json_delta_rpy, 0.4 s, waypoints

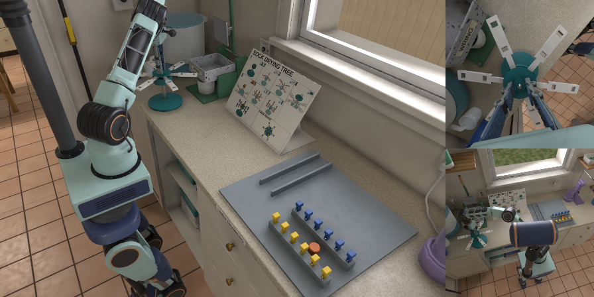R 387 509 188, 0 0 -100, -63 -78 0, 29. Base. Camera -54 -780 793, 40 67 -63, 86 -51 0

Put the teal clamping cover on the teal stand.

{"arm": {"position": {"x": -0.4, "y": -0.4, "z": -4.6}, "grip": 0.00}, "base": {"forward": 0.1, "left": -0.1, "turn_left": 0.0}}
